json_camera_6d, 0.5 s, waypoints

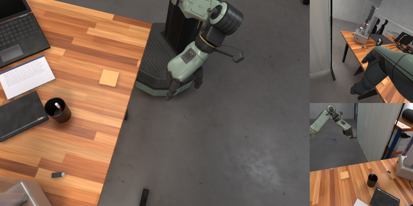R 93 -41 786, 0 56 83, -90 37 -25, 65, tips 20 -2 149, 20 112 152, 8 52 90, -14 48 80. Camera 959, 7 -37 -93
{"arm": {"position": [0.093, -0.041, 0.786], "rotation": [0.444, 0.741, -0.503, -0.896, 0.369, -0.248], "gripper": 0.065, "thumb": [0.020, -0.002, 0.149], "index": [0.020, 0.112, 0.152], "middle": [0.008, 0.052, 0.090], "ring": [-0.014, 0.048, 0.080]}}

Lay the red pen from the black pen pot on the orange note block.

{"arm": {"position": [-0.028, -0.062, 0.801], "rotation": [0.359, 0.660, -0.660, -0.933, 0.276, -0.232], "gripper": 0.058, "thumb": [0.020, 0.004, 0.149], "index": [0.020, 0.108, 0.150], "middle": [0.008, 0.053, 0.089], "ring": [-0.014, 0.048, 0.081]}}
